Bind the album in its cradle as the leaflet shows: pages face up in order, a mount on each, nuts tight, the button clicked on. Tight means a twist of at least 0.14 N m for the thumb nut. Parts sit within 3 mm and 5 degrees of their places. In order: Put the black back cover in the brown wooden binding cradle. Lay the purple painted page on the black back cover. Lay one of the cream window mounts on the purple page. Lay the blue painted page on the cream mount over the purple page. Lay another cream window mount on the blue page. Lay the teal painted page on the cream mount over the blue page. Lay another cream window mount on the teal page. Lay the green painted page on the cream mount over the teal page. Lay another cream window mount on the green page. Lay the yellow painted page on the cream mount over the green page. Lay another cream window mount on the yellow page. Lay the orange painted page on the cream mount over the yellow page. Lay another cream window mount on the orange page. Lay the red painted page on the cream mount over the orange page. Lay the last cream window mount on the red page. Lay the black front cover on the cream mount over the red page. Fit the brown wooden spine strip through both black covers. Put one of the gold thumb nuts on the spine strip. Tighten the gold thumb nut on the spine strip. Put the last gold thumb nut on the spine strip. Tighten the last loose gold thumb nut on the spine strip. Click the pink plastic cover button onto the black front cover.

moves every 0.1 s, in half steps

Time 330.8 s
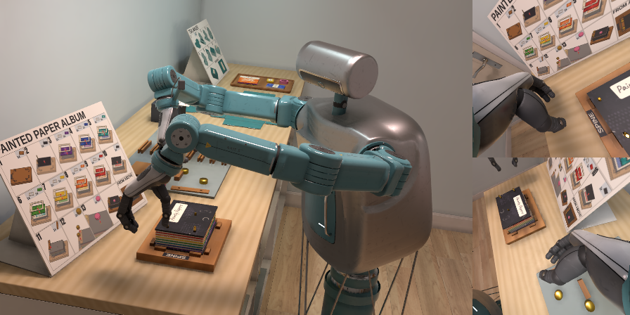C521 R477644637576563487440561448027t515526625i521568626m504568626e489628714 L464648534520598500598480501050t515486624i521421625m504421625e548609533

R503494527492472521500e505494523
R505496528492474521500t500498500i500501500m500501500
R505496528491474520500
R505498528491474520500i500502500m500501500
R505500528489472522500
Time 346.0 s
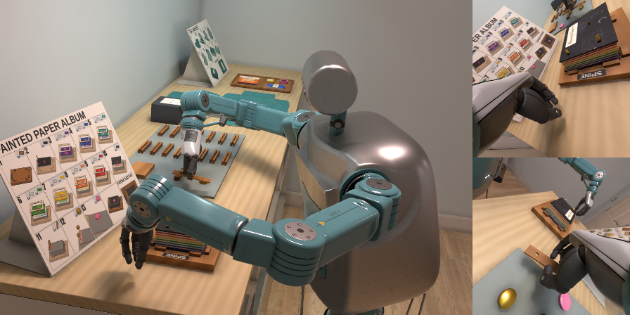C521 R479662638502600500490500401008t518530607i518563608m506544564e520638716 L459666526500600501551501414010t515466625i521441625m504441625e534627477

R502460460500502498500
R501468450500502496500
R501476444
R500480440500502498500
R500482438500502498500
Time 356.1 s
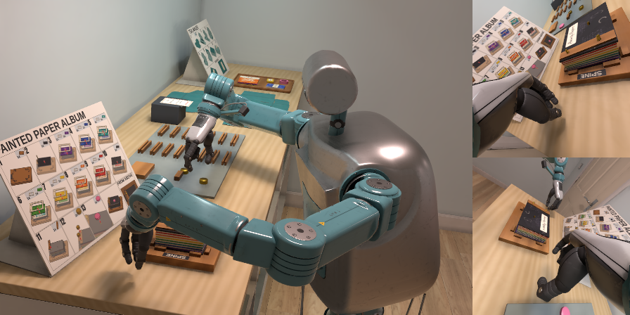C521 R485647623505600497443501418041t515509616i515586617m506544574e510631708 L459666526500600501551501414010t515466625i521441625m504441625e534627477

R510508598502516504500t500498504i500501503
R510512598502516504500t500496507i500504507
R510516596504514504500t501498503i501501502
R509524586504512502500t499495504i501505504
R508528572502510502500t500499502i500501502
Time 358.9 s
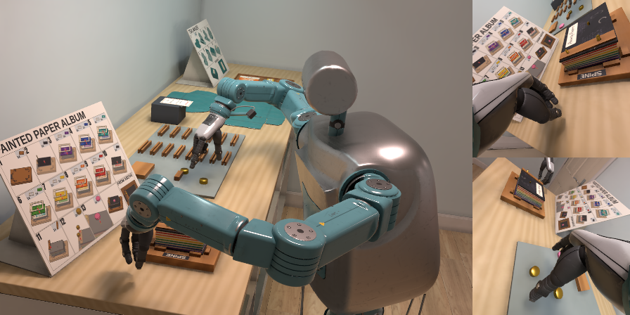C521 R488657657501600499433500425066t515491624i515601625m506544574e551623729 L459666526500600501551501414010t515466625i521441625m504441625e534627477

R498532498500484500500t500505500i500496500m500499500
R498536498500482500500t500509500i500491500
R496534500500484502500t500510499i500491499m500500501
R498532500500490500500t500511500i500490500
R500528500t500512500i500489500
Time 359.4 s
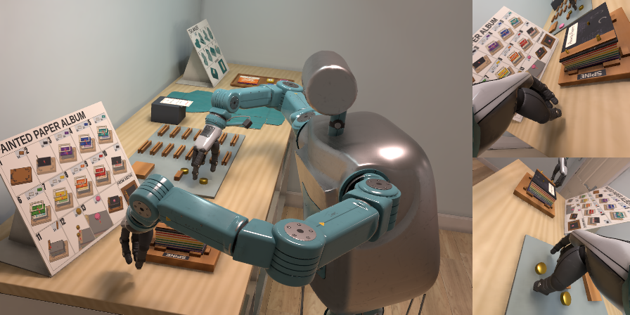C521 R488666657501600499443500418047t515504624i515589625m506543574e550623729 L459666526500600501551501414010t515466625i521441625m504441625e534627477

R500524500t500513500i500488500
R500516500t500511500i500489500
Rt500510500i500494500
R500502500t500502500i500495500
Rt500502500i500496500
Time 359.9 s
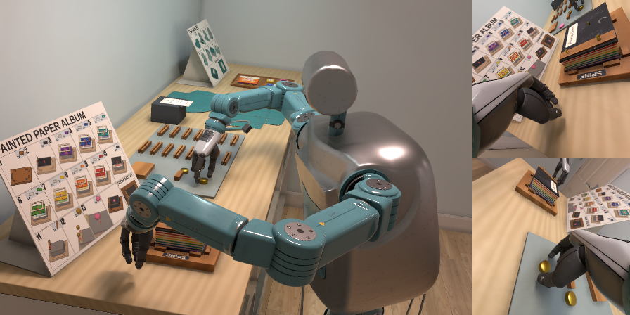C521 R488669657501600499443500418026t515519624i515575626m506544574e551623729 L459666526500600501551501414010t515466625i521441625m504441625e534627477

Rt500499500i500499500
Rt500504499i500495499m500500499
R500504498t500503500i500498500m500500501
R500506498i500495499m500500499
R500508500i500499500m500500501
R500506500t500501500i500498500
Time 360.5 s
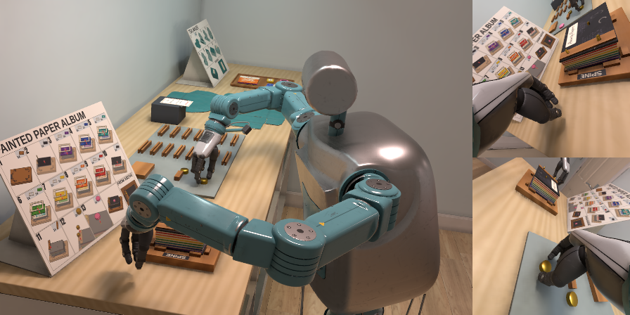C521 R488670657501600499443500418021t515521624i515570625m506544574e550623729 L459666526500600501551501414010t515466625i521441625m504441625e534627477

R500504500t500506499i500495499m500500498
Rt500501500i500501500m500500501
Rm500500501
Rm500500501
Rt500499500
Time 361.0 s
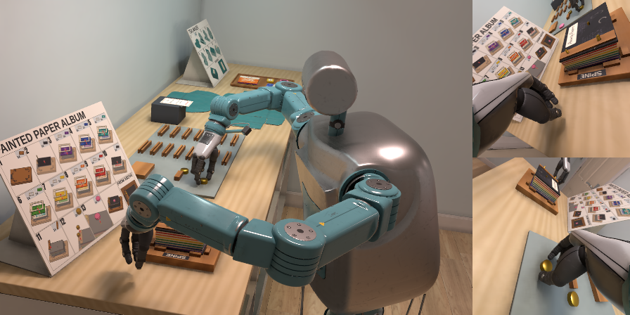C521 R488671657501600499443500418020t515523624i515571625m506543574e550624729 L459666526500600501551501414010t515466625i521441625m504441625e534627477

hold
R500502500
hold
hold
R500502500
hold
hold
Rt500505500i500496500
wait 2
Rt500504500i500496500
Rt500504500i500496500
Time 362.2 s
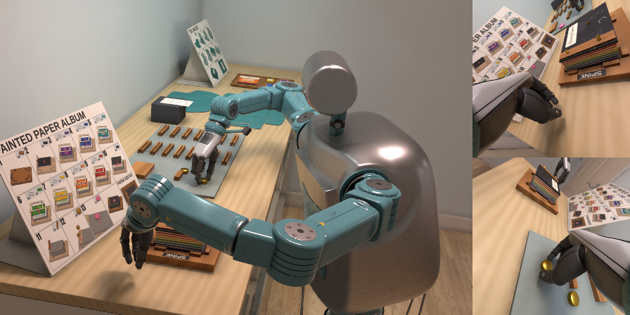C521 R488671657501600499443500418015t515526624i516567625m506543574e550624729 L460666526500600501551501414010t515466625i521441625m504441625e534627477

R500502500t500505500i500496500
Rt500505500i500495500
Rt500504499i500497499
Rt501511497i501491497m500500498
Rt502518494i503485494m500500497
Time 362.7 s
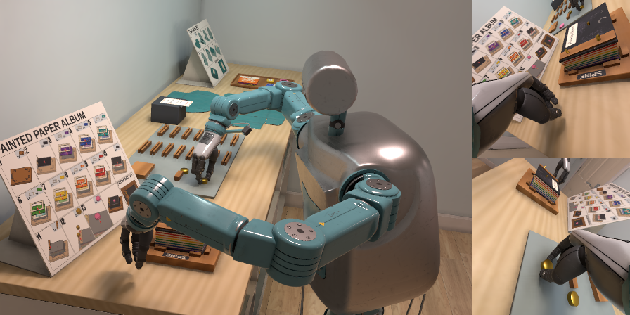C521 R488671657501600499443500418010t515528624i516563625m506544573e550624729 L459666526500600501551501414010t515466625i521441625m504441625e534627477

Rt502519494i503484495m500500497
Ri502484495m500500497
Rm500500497
Rm500500497
Rm500500497
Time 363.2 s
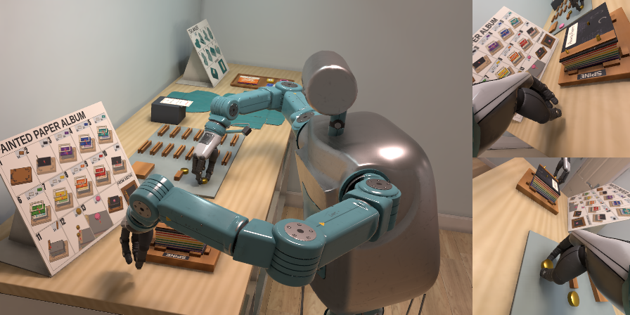C521 R488671657501600499443500418009t515530624i515563625m507544568e550623729 L459666526500600501551501414010t515466625i521441625m504441625e534627477

hold
R500498500m500500497
R500494500
R500490500m500500497
R500486500
R498482500
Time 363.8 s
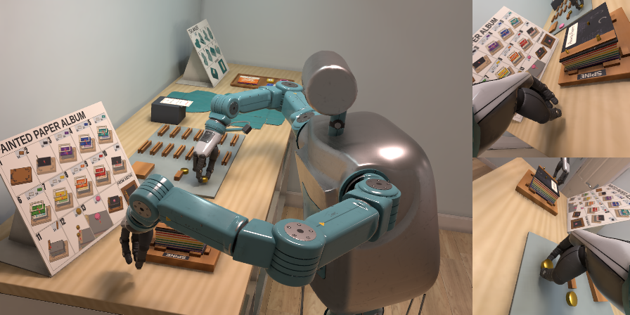C521 R488669657501600499443500418009t515530624i515563625m507544564e551623729 L459666526500600501551501414010t515466625i521441625m504441625e534627477

R498482500i503483494m500501499
R500484500
R500488500
hold
R500498500
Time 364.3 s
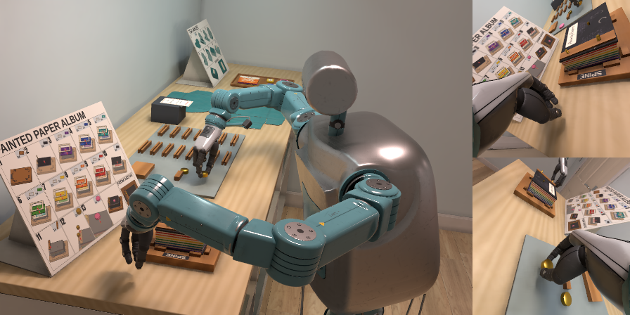C521 R488666657501600499443500418009t515530624i515563625m507545563e550623728 L459666526500600501551501414010t515466625i521441625m504441625e534627477

hold
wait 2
R499484490
R501468476
R500452460500502500500
R497446446500504500500
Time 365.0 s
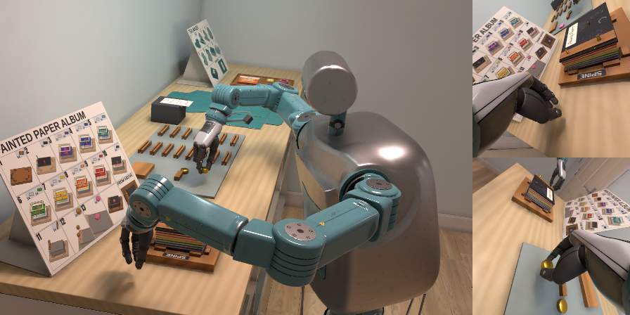C521 R488660652501600499443500418009t515530624i515563625m507545563e545626727 L459666526500600501551501414010t515466625i521441625m504441625e534627477

R492454432500504500500
R487468423500504500500
R485476417500504500500
R485478413500504500500e396512434
R485480413500504500500
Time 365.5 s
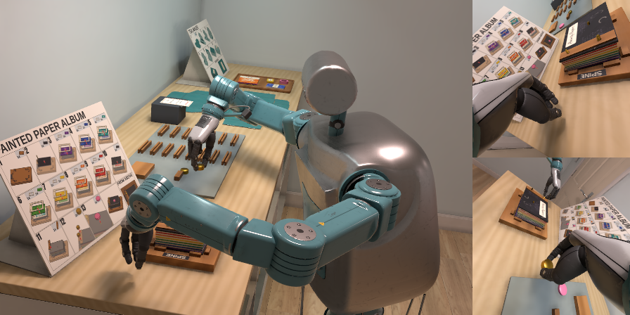C521 R485651631501600499440500420009t515530624i515563625m507545563e517633714 L459666526500600500551500414010t515466625i521441625m504441625e534627477

R483480413500504502500
R483482413500504502500
R485484413500504500500
R487488413498504500500
R487490413498504502500
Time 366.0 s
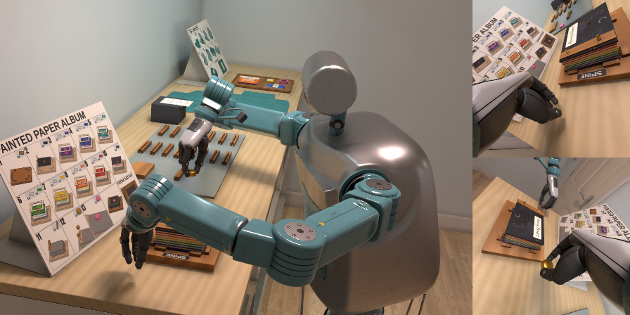C521 R480646608501600500437500423009t515530624i515563625m507545563e497631692 L459666526500600500551501414010t515466625i521441625m504441625e534627477

R487492413500504502500
R485496413500504500500t501516495
R485500413498506500500
R485500413e479484421
R487502413498504502500
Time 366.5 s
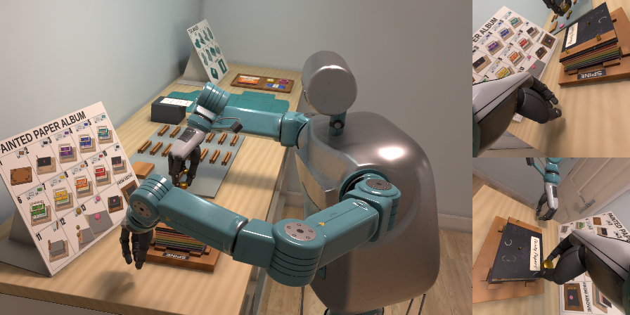C521 R477645584501600500433500425009t515530624i516563625m507545563e489627669 L459666526500600500551500414010t515466625i521441625m504441625e534627477

R485504413500504502500
R485506413500504500500
R485506415498504500500
R487512423498504502500
R490520436
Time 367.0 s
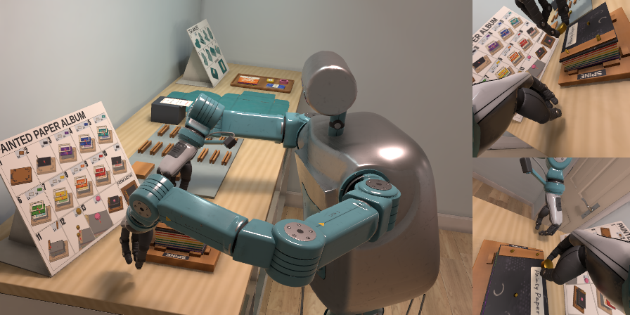C521 R473647561501600500430501428009t515530624i516563625m507545563e487625647 L459666526500600500551501414010t515466625i521441625m504441625e534627477

R491520454
R494518470
R497510484
hold
hold
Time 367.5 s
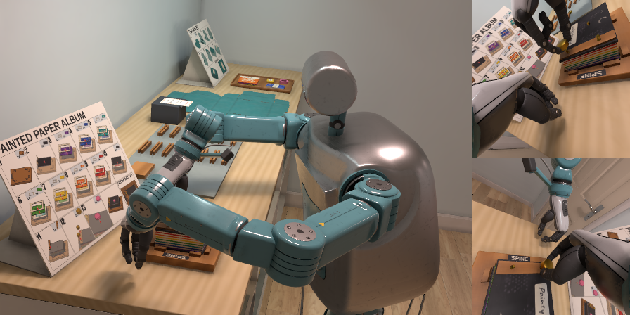C521 R472651554500600500430500428009t515530624i516563625m507545563e488626641 L459666526500600501551501414010t515466625i521441625m504441625e534627477

hold
R500500500
R500502498
R502504498
R502506498
R502506498
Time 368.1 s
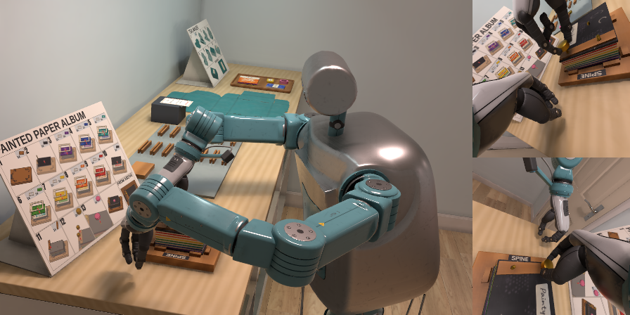C521 R472652553500600500430500428009t515530624i516563625m507545563e488627641 L459666526500600501551501414010t515466625i521441625m504441625e534627477

R500504496
R500504496
hold
hold
hold
R502500502
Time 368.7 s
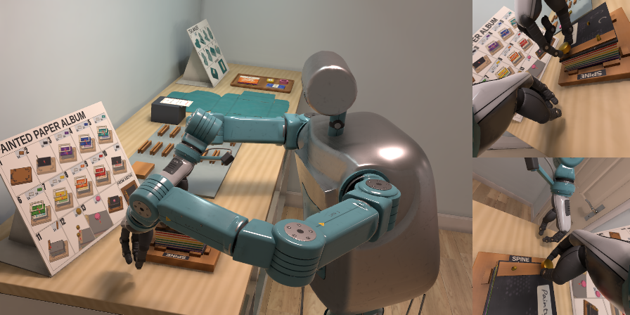C521 R472652553500600500430500428009t515530624i516563625m507545563e488627640 L459666526500600501551501414010t515466625i521441625m504441625e534627477

R502500504
R500500504
hold
hold
R498500502
R498500504
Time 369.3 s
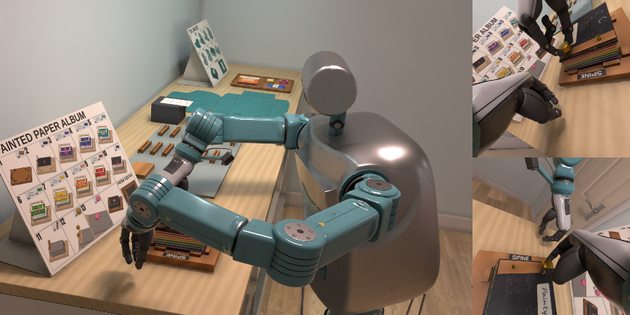C521 R472653554500600500430500428009t515530624i516563625m507545563e488628641 L459666526500600501551501414010t515466625i521441625m504441625e534627477

hold
R500500502
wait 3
R500502498
R500504498
R500504500
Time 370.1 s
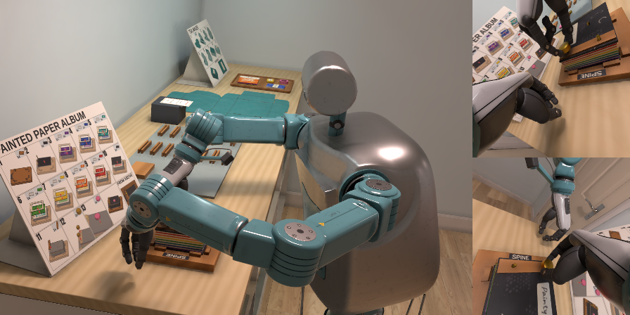C521 R472653554500600500430500428009t515530624i516563625m507545563e488628641 L459666526500600501551501414010t515466625i521441625m504441625e534627477

R500504500
R500504500
hold
R500502500
hold
R500502500t500516495
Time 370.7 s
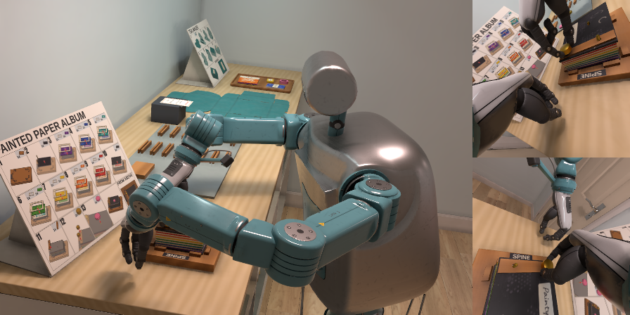C521 R472654554500600499430500428009t515530624i516563625m507545563e488629641 L459666526500600501551501414010t515466625i521441625m504441625e534627477

R500504500
hold
R500504500
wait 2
Rt501505499i501495499m500500501
Rt500496500i500504500m500500502
Rt498496500i501505500m500500503
Rt493498500i506502500m500500503
Rt488502500i512498500m500500503
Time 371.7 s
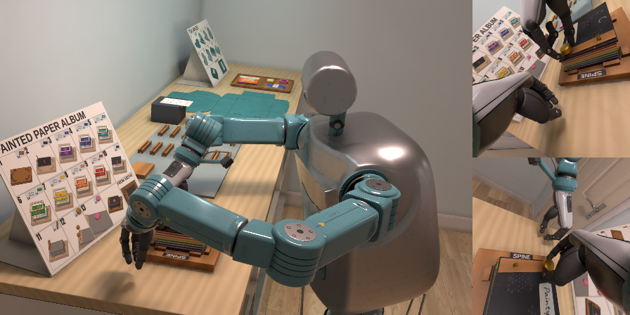C521 R472655554500600500430500428015t511526624i519567625m507545566e488629641 L459666526500600501551501414010t515466625i521441625m504441625e534627477

Rt486506500i513494500
Rt490508500i509493500m500500502
Rt498509500i502492499
Rt506511499i496489498
Rt510512498i494488496m500500501
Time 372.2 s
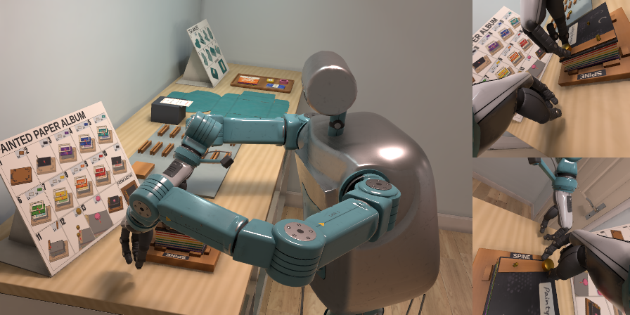C521 R472655554500600500430500428001t501535624i528557625m507545569e488629641 L459666526500600501551501414010t515466625i521441625m504441625e534627477

R500500500t511508499i495492497
Ri495493497
Rt511507499i495493497
Rt511508498i494493497
Rt512508497i494492496
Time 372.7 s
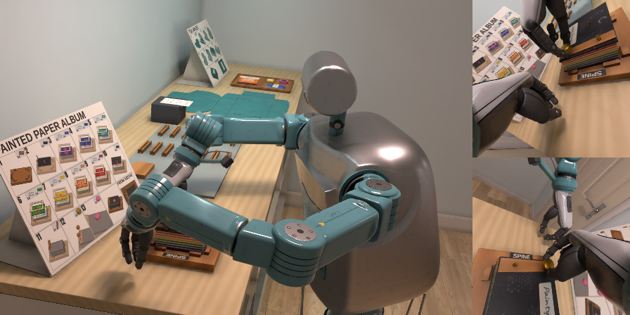C521 R472655554500600499430500428005t505532624i524560625m507545569e488629641 L459666526500600501551501414010t515466625i521441625m504441625e534627477

Rt512509497i493492496m500500501
Rt512511496
Rt511512496i496489496
hold
Rt504499500i498501500
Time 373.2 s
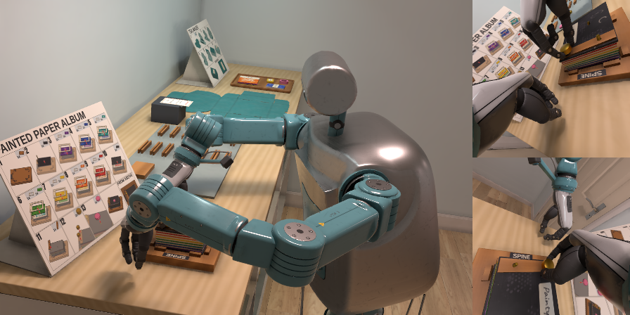C521 R472655554500600500430500428010t515529624i516563625m507544570e488629641 L459666526500600501551501414010t515466625i521441625m504441625e534627477

Rt502497500i498504500
Rt501496500i499504500
Rt496497500i503502500
Rt490501500i510499500
Rt485505500i514495500
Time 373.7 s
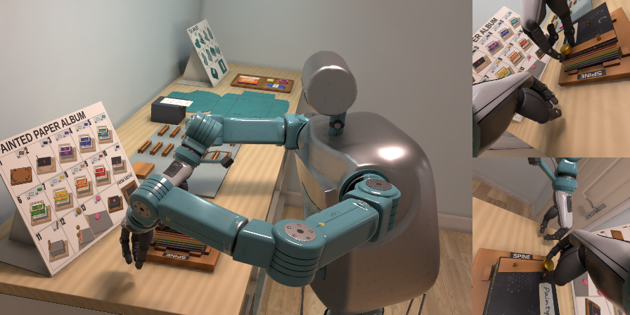C521 R472655554500600500430500428015t510526624i521567625m507545570e488629641 L459666526500600501551501414010t515466625i521441625m504441625e534627477

Rt486508500i513493500
Rt494509499i506492499
Rt503511499i498490498
Rt509512499i493488497
Rt511508499
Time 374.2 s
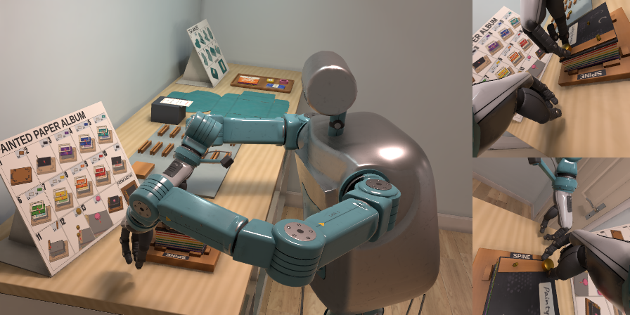C521 R472655554500600500430500428002t501535624i528558625m507545570e488629641 L459666526500600501551501414010t515466625i521441625m504441625e534627477

Ri495492497
Rt511507499i495492497
Rt511508498i495492496
Rt511509497i494492496
Rt512509497i494491496
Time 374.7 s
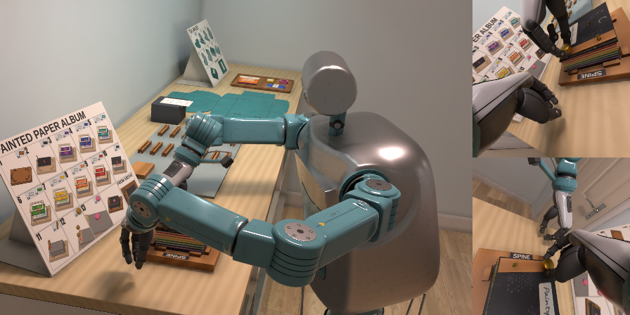C521 R472655554500600499430500428006t506532624i523561625m507545570e488629641 L459666526500600501551501414010t515466625i521441625m504441625e534627477

Rt512510497i494491496
Rt512511496i495490496
hold
Rt505500500i497500500
R500500500t502498500i498502500
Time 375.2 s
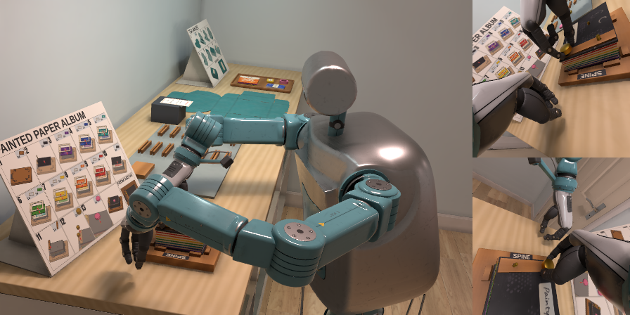C521 R472655554500600500430500428011t515529624i516564625m507545570e488629641 L459666526500600501551501414010t515466625i521441625m504441625e534627477

Rt502496500i499504500
Rt498497499i501503499
Rt492499500i507501500
Rt486503500i512496500
Rt485507500i514493500
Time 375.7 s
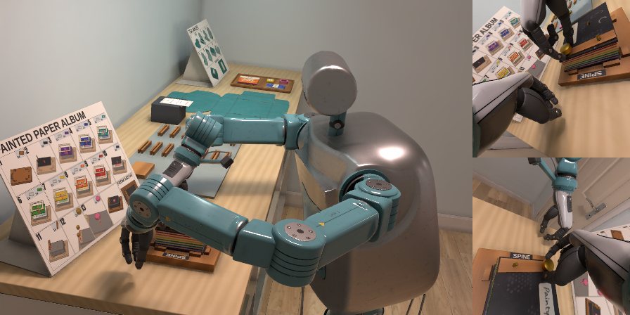C521 R472655554500600500430500428014t506527624i524565625m507545570e488629641 L459666526500600501551501414010t515466625i521441625m504441625e534627477

Rt491509500i509492500
Rt499510500i501491499
Rt507512499i495489497
Rt510512498i493488496
Rt511508499i495492497
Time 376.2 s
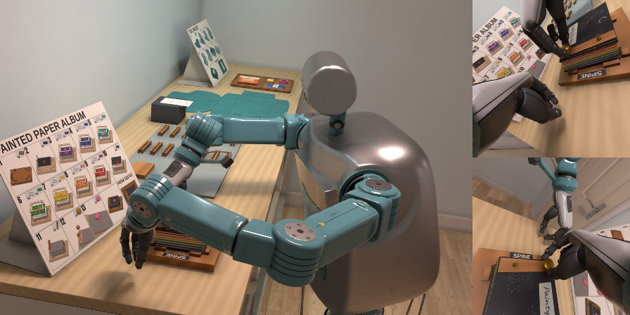C521 R472655554500600500430500428002t501535624i528558625m507545570e488629641 L459666526500600501551501414010t515466625i521441625m504441625e534627477

Rt511507499i495492497
Ri495492497
Rt511508497i494492496
Rt512509497i494492496
Rt513510497i494491496
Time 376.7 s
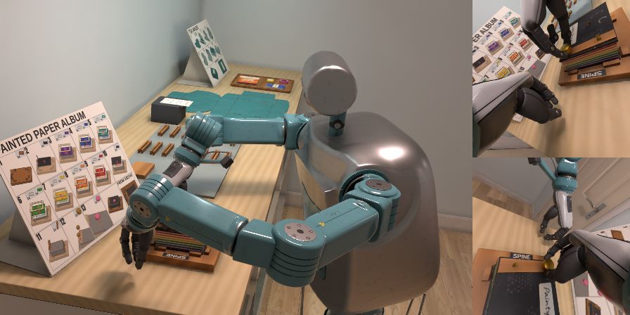C521 R472655554500600499430500428007t506531624i523561625m507545570e488629641 L459666526500600501551501414010t515466625i521441625m504441625e534627477

Rt512511496i494490496
Rt511512496
Rt509513496
Rt504500500i499501500
Rt502497500i499504500
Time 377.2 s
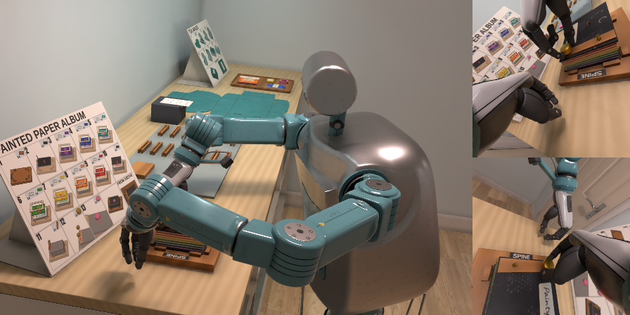C521 R472655554500600500430500428012t515528624i515564625m507545570e488629641 L459666526500600501551501414010t515466625i521441625m504441625e534627477

Rt500496500
Rt495498500i505502500
Rt488502500i511498500
Rt485506500i515494500
Rt488508499i511492499
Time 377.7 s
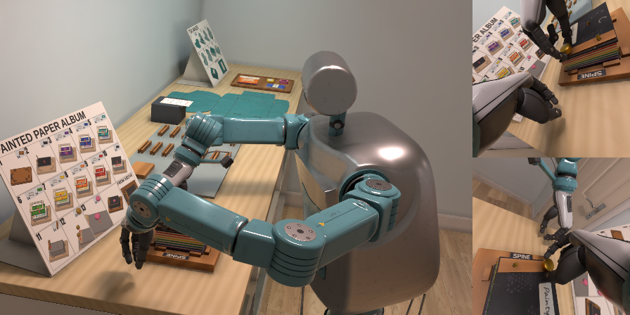C521 R472655554500600500430500428011t503529625i528564625m507545570e488629641 L459666526500600501551501414010t515466625i521441625m504441625e534627477

Rt496509499i504492499
Rt504511499i496490498
Rt509512499i493489497
Rt511508500
Ri495492497
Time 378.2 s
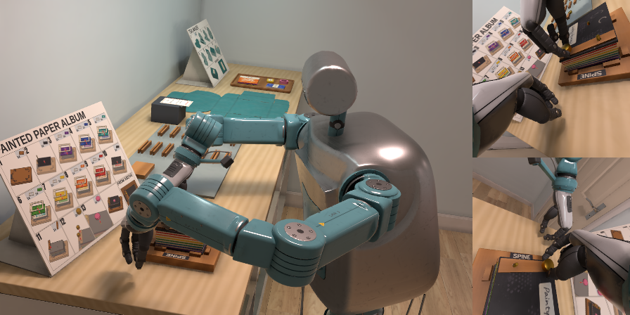C521 R472655554500600500430500428003t502534624i527558625m507545570e488629641 L459666526500600501551501414010t515466625i521441625m504441625e534627477

Rt511508499
R500502500t511508498i495492497
Rt512509497i494492496
Rt512509497i493491496
Rt513511496i494491496
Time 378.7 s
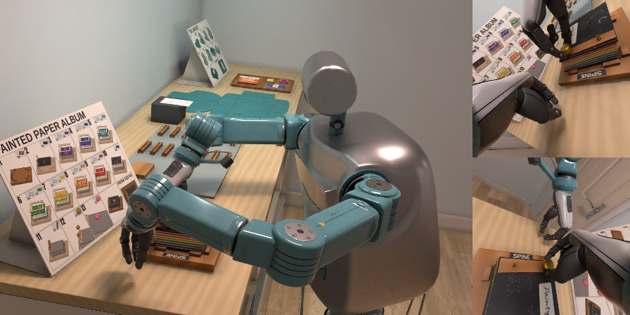C521 R472655554500600499430500428008t507531624i522562625m507545570e488629641 L459666526500600501551501414010t515466625i521441625m504441625e534627477

Ri496489496
Rt510513496i498489496
Rt505500500i498500500
Rt503498500i498503500
Rt502496500i499504500
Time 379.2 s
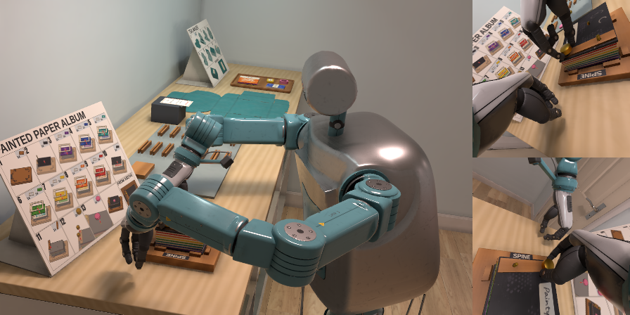C521 R472655554500600500430500428013t516527624i515566625m507545570e488629641 L459666526500600501551501414010t515466625i521441625m504441625e534627477

Rt498497499i502503499
Rt491500499i508500499
Rt485504500i513496500
Rt485508500i513493500
Rt492509500i507492500
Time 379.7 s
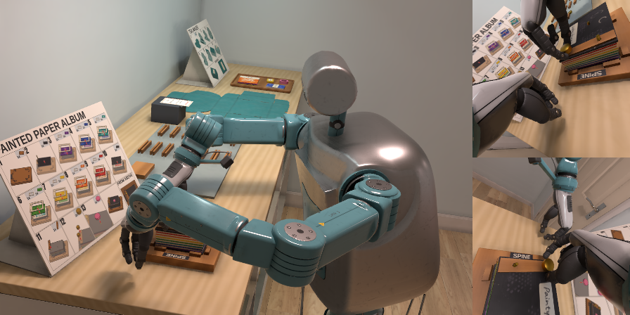C521 R472655554500600500430500428009t501530624i529562625m507545570e488629641 L459666526500600501551501414010t515466625i521441625m504441625e534627477

Rt502510500i500490499
Rt508512499i494488497
Rt510511499i494489497
Rt511508499i495492497
Ri495492497
